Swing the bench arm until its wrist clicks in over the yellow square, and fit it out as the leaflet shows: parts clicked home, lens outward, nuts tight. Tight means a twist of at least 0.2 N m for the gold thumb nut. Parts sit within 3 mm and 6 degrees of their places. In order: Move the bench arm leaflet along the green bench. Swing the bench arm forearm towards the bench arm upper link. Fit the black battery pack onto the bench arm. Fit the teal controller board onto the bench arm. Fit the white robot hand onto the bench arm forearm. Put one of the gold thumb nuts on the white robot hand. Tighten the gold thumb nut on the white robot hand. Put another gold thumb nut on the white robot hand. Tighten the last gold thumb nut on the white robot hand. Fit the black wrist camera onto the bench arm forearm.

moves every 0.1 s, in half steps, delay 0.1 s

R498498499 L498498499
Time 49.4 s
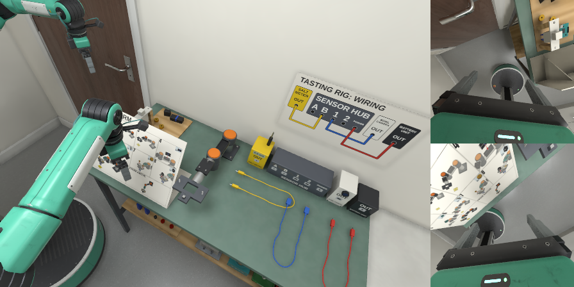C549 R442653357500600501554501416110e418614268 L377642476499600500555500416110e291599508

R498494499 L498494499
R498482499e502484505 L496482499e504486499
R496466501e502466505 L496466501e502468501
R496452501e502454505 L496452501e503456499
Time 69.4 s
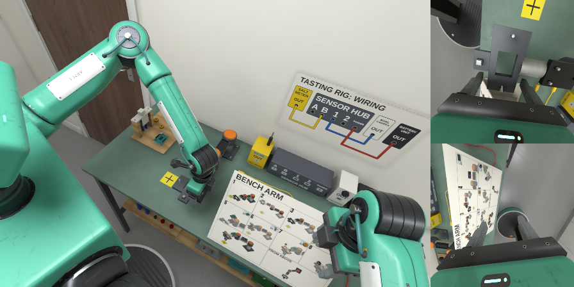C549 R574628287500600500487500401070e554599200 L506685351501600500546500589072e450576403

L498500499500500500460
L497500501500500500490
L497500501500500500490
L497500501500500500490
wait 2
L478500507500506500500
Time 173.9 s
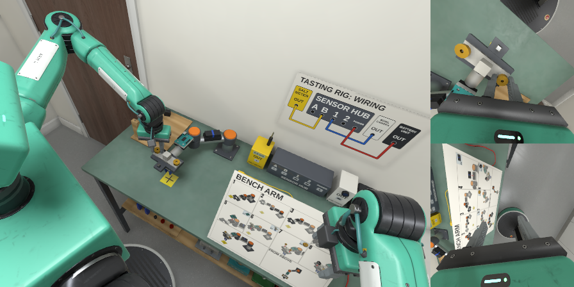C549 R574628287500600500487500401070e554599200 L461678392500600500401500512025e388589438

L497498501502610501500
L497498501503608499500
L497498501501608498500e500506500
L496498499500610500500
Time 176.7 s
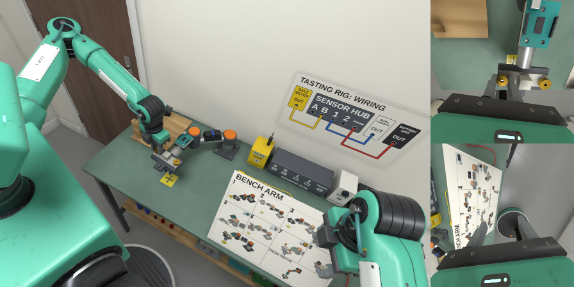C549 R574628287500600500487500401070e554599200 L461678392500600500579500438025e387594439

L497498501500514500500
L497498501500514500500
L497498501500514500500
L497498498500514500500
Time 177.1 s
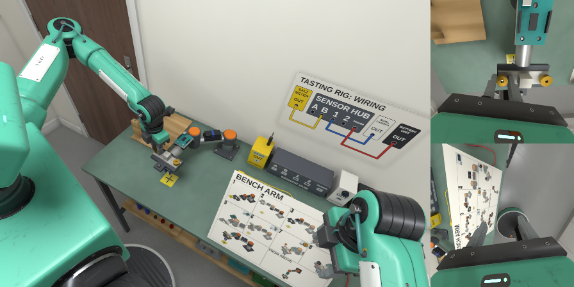C549 R574628287500600500487500401070e554599200 L461678392499600500572500430025e387595439

L497498498500516500500
L497498498501524498500
L497498501501532498500
L497498501500538500500e503498499
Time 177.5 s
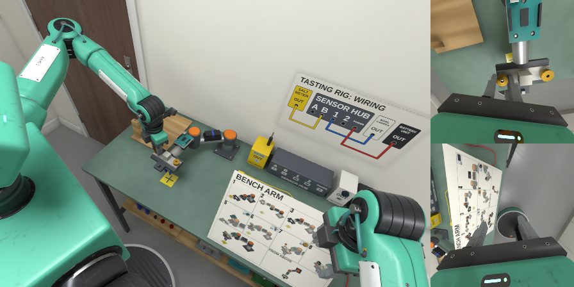C549 R574628287500600500487500401070e554599200 L461678392500600500559500419024e387595440

L497500501500540500500
L496500499500540500500
L496500499500538500500
L497498501500486500500
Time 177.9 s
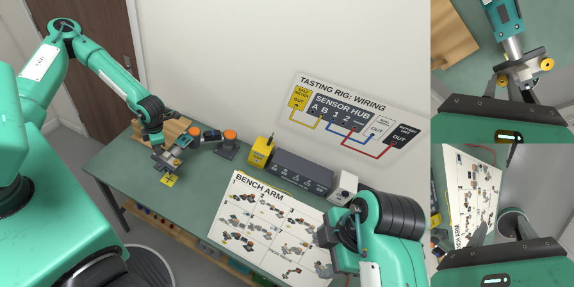C549 R574628287500600500487500401070e554599200 L461678392500600500537500407024e387595440

hold
hold
hold
hold
L497498501500498500510
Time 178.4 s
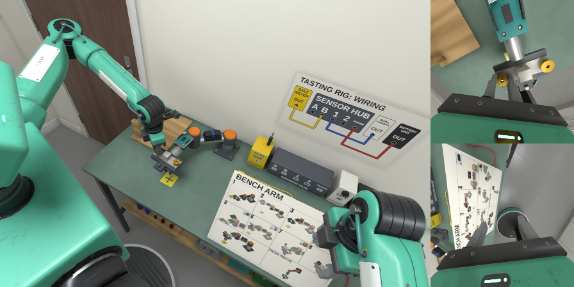C549 R574628287500600500487500401070e554599200 L461678392500600500545500411024e387596440

L497492501
L498468503
L497448512501496498503e479472496
L493454550503484495500e455480496
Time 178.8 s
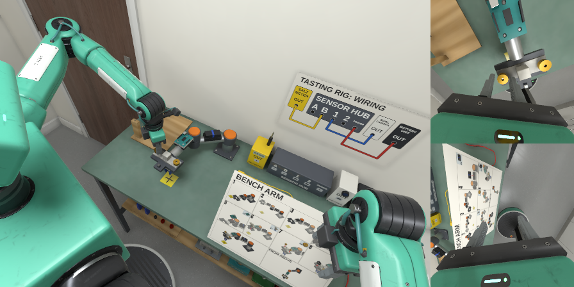C549 R574628287500600500487500401070e554599200 L461672393500600500547500412037e384592439

L490476592504472493504e433498499
L488502619506466492500e430516501
L488520626507462490504e440526501
L489530629508462491500e452524500
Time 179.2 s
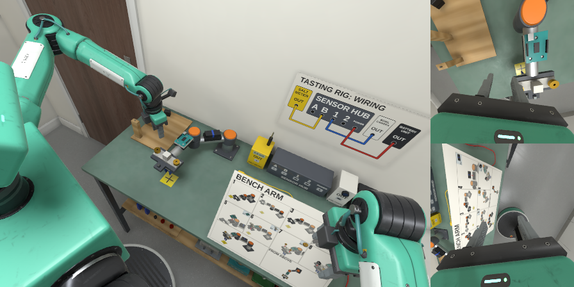C549 R574628287500600500487500401070e554599200 L459671416505600504566500425045e370594439

L490532628508462491504
L491530626510462492500
L488530626510462492503
L488530626511462495500
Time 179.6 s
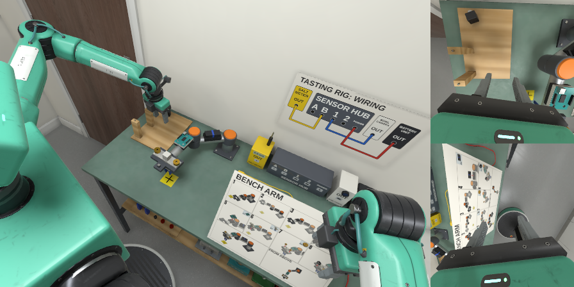C549 R574628287500600500487500401070e554599200 L457678443508599512584500446052e363600439

L488530626511462495504
L488532626511462495500e514512504
L489534622512464496500
L491546604511470498500
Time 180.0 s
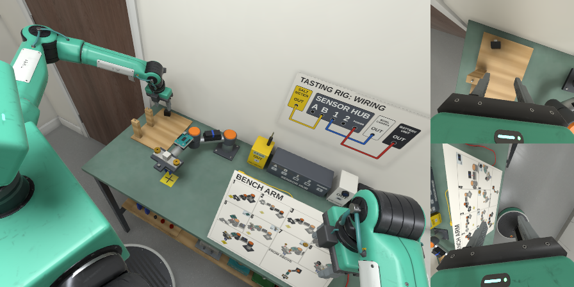C549 R574628287500600500487500401070e554599200 L455685470506598521596500471056e365603440

L495560583508478498500
L501562553506488499500
L502556530504496498500
L502534511
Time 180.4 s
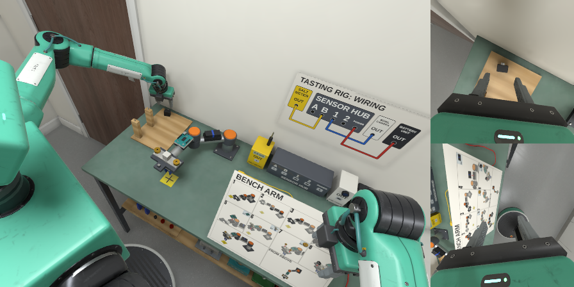C549 R574628287500600500487500401070e554599200 L454698483504597525598500482056e370609441

L500510500
L499498497
hold
hold
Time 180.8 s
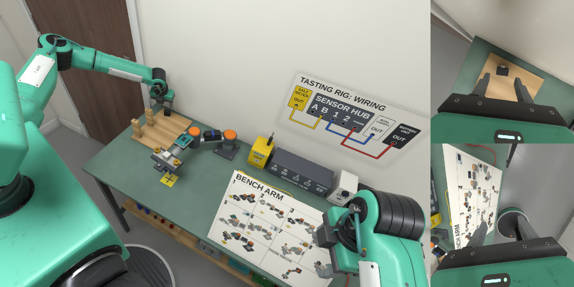C549 R574628287500600500487500401070e554599200 L454699483505597526598500482056e371610441

hold
hold
L499498497
hold
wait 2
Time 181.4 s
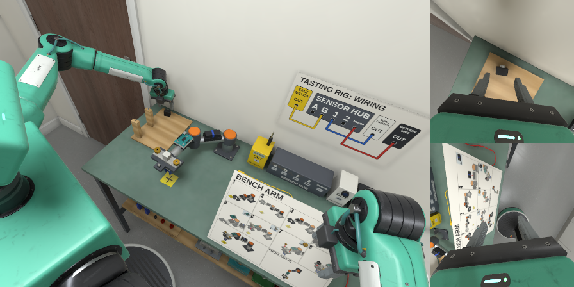C549 R574628287500600500487500401070e554599200 L455699483505597526598500482056e371610441

L499508502500498500497
L498518503500498500497
L498532506500496500500
L500542507
L500542507
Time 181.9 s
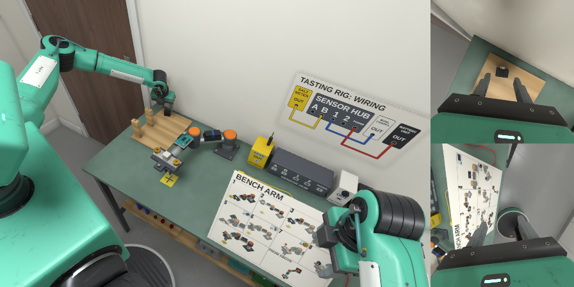C549 R574628287500600500487500401070e554599200 L455703484504597526599500483053e372612441

L500532507e525514502
L498522506500500500500
L499512504
L499506502
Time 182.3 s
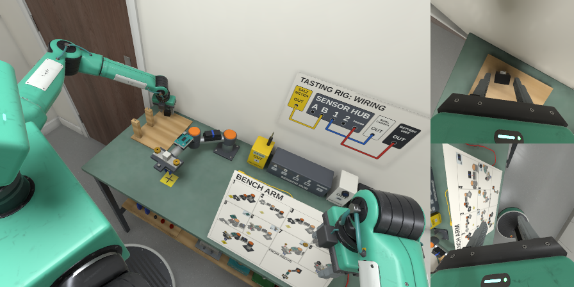C549 R574628287500600500487500401070e554599200 L455711486504597526599500484053e376615442

L498504499500500500460
L498502499500500500460
L498502499500500500460
L498500499500500500490
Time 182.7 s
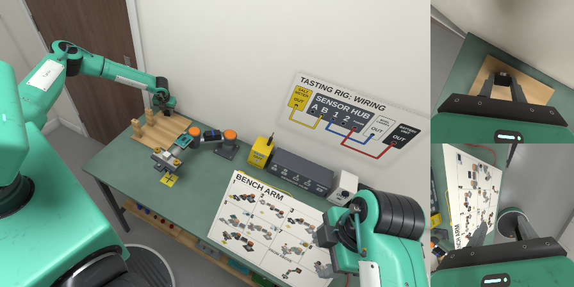C549 R574628287500600500487500401070e554599200 L455712486504597526599500484033e377615442

L498500499500500500490
L498500499500500500490
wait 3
L498474496
L498446492500494500500
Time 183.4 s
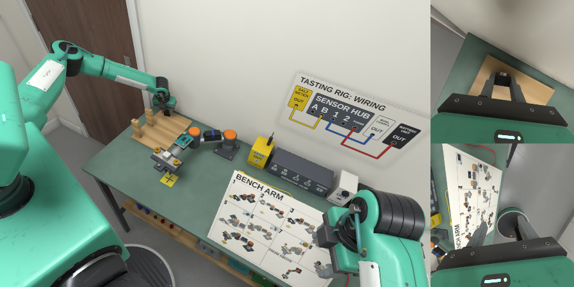C549 R574628287500600500487500401070e554599200 L455711486504597525599501484033e376615442

L501422467499476497500
L500416438498454499500
L503426413500436500500
L505442395499426502500e523464498
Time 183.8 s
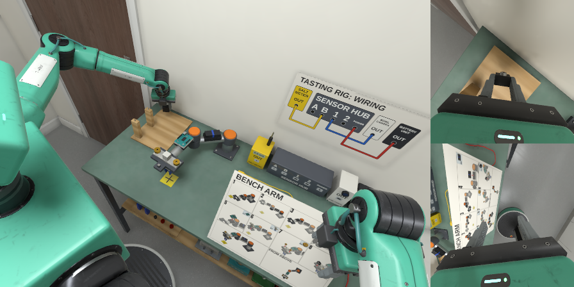C549 R574628287500600500487500401070e554599200 L456695475497597526599499514033e373607441

L506452386499420502500e530464498
L505454388497420501500
L504452385498420499500
L503452384498418499500
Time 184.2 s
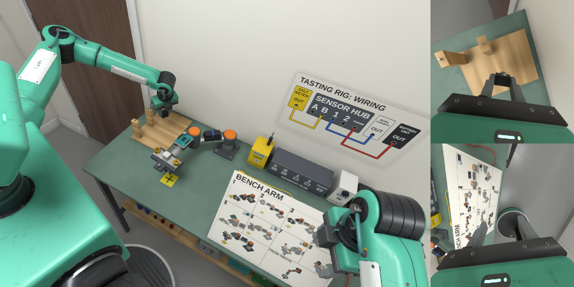C549 R574628287500600500487500401070e554599200 L457685451483597520575499566033e379601441

L505452384497420501500e538478497
L508452383497420501500e539474495
L508452383497420501500e535476494
L508452383498418499500e533476493
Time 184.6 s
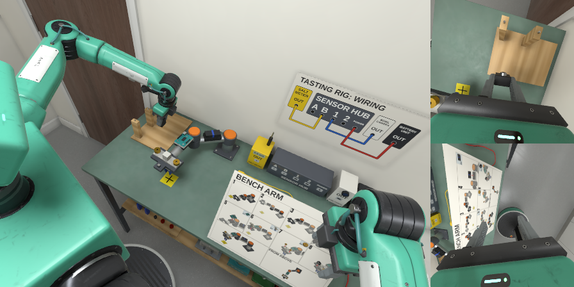C549 R574628287500600500487500401070e554599200 L459675427475597507526500597033e385596440

L508452383498418499500
L508452383497418501500
L509452381497418501500
L511454382497418501500e527466489
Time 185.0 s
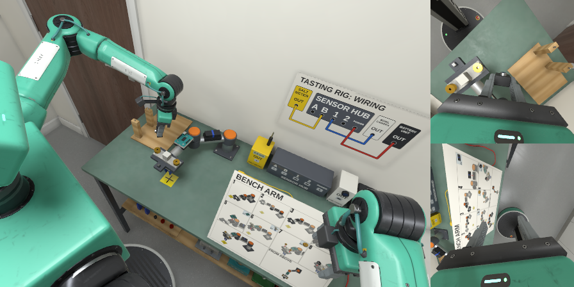C549 R574628287500600500487500401070e554599200 L461665402476597492467499594033e390590438

L512460385498420499500e529464486
L510472387498422499500e529468486
L509506407497436501500
L507542435496454499500
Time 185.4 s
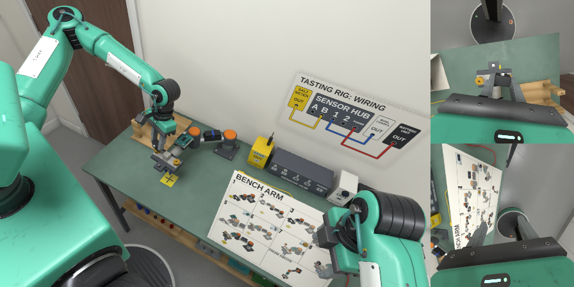C549 R574628287500600500487500401070e554599200 L464660380483597482423499564033e396584436

L503560463497474498500
L500554486498488499500
L498532496
hold
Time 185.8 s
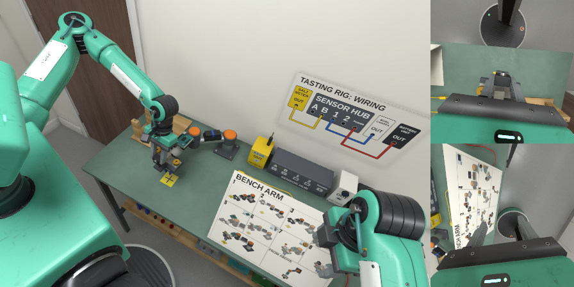C549 R574628287500600500487500401070e554599200 L465671375486596478416500554033e400589436

hold
hold
L497500501
L497500501
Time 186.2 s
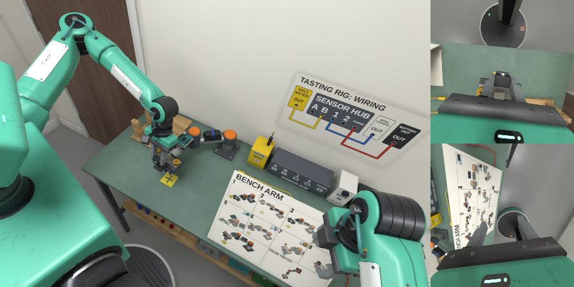C549 R574628287500600500487500401070e554599200 L465671375486597478416500554033e400589436

hold
L496500499
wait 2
L497498501
hold
L497500501
L496506502
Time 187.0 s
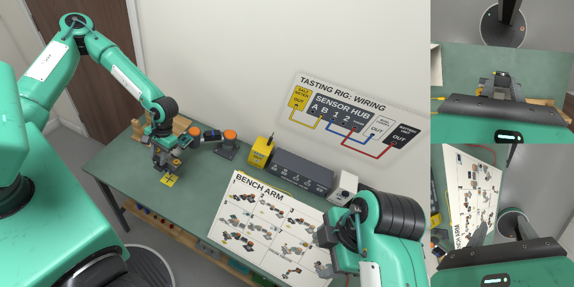C549 R574628287500600500487500401070e554599200 L465671375486597478416500554033e400589437

L496508502500502500500
L497508501
L497506501
L496506499
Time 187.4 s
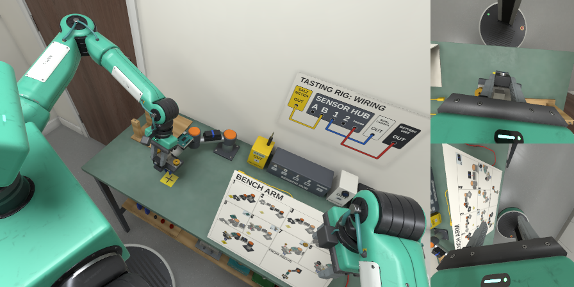C549 R574628287500600500487500401070e554599200 L465673376486597478416500555033e400590437

L496506499
L496506499
L498506499
L498510499
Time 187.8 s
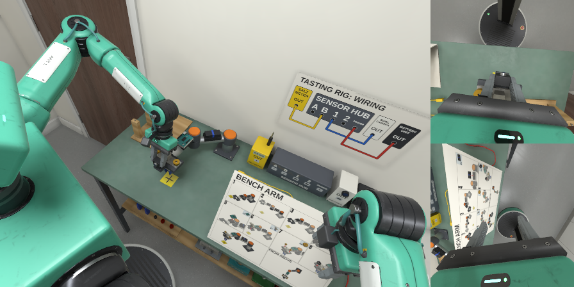C549 R574628287500600500487500401070e554599200 L465675375486597478416500555033e401591437

L497508501
hold
hold
hold
hold
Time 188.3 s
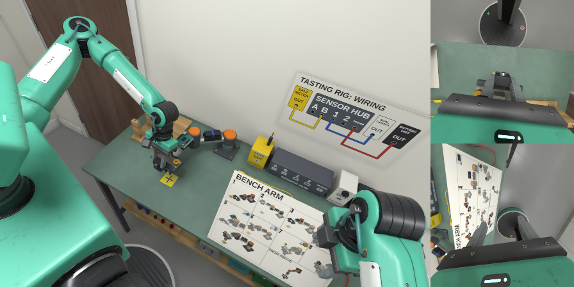C549 R574628287500600500487500401070e554599200 L465676375486597478416500555033e401591437

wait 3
L497502498
L497508498
L496512499
L496516499
L496518499
L496518499
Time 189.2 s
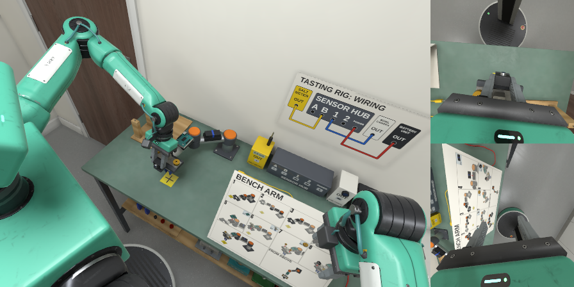C549 R574628287500600500487500401070e554599200 L465676375485596478416500555033e401592437

L494520501
hold
hold
L494510501
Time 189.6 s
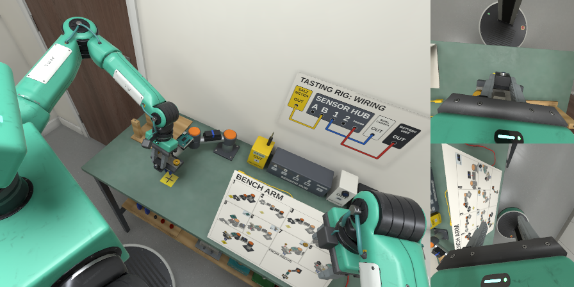C549 R574628287500600500487500401070e554599200 L465676375486596478416500555033e401592437

L494502501e504494498
L496498499
L496494499
hold
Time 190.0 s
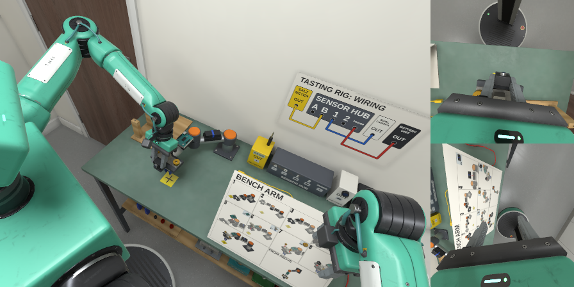C549 R574628287500600500487500401070e554599200 L465676375485596478417500555033e401591437

hold
hold
L497492498501500498513
L497486498
L496466499
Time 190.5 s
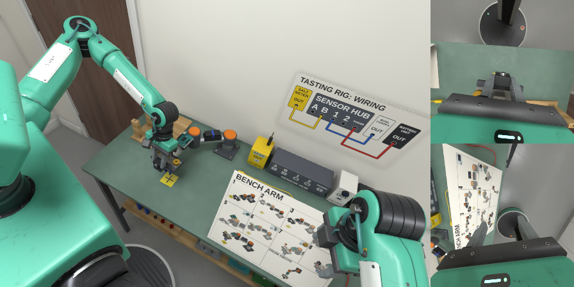C549 R574628287500600500487500401070e554599200 L465676375486597478417500555046e401590437

L492444502500498500506
L476418503
L456400504500500500512
L432402505e419458492
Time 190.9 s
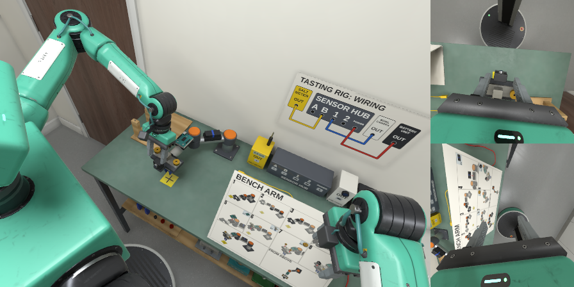C549 R575628287500600500487500401070e554599200 L462662376486597478416500554061e392583436

L416412507500500500506
L423434507
L442452507
L469474503
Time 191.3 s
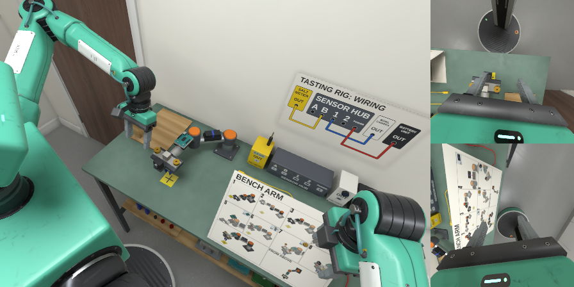C549 R574628287500600500487500401070e554599200 L447645377487597479416501555070e373579435

hold
L498500499501500503500
hold
hold
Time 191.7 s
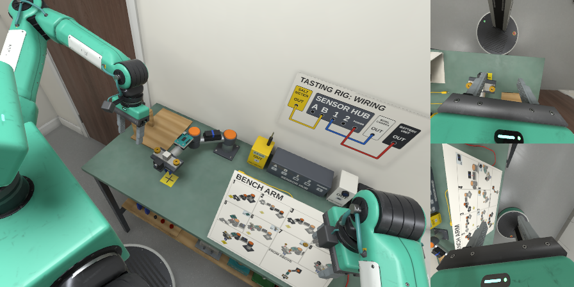C549 R574628287500600500487500401070e554599200 L445643377486597479416500555070e372578434

hold
hold
hold
hold
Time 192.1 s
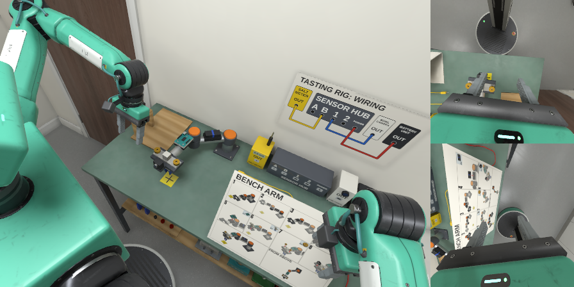C549 R574628287500600500487500401070e554599200 L445643377486597479416500555070e372578434

hold
hold
hold
hold
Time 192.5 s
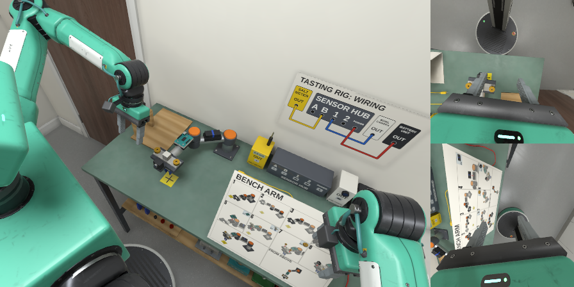C549 R574628287500600500487500401070e554599200 L445643377486597479416500555070e372578434

hold
hold
hold
hold
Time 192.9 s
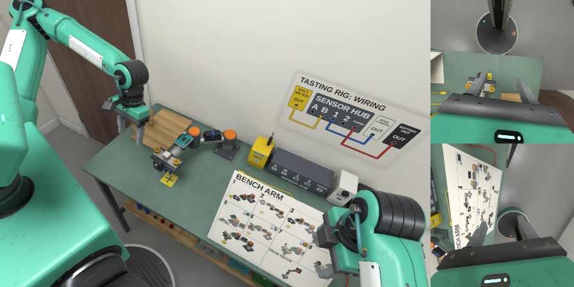C549 R574628287500600500487500401070e554599200 L445643377486597479416500555070e373578434

done
